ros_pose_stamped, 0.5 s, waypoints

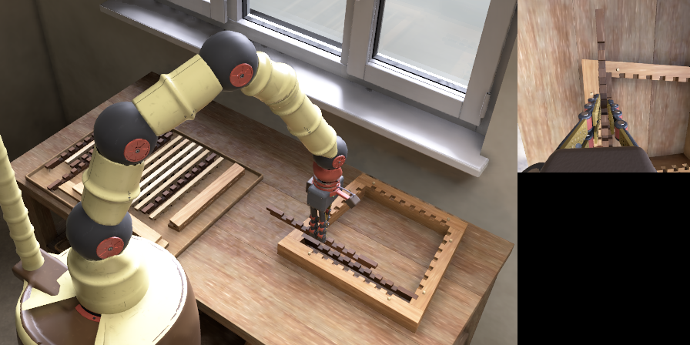R 536 -227 116, 0 1 -100, 100 -2 0, 13. Base. Camera -485 -761 1388, 59 43 -68, 58 -81 0
pose: {position: {x: 0.5361, y: -0.2272, z: 0.1161}, orientation: {x: -0.714, y: -0.700, z: -0.006, w: 0.003}}
gripper: {position: 0.0132}
base: {forward: 0.0000, left: 0.0000, turn_left: 0.000}

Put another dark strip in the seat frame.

pose: {position: {x: 0.5774, y: -0.3291, z: 0.1129}, orientation: {x: -0.717, y: -0.697, z: -0.003, w: -0.001}}
gripper: {position: 0.0088}
base: {forward: 0.0000, left: -0.0001, turn_left: 0.000}
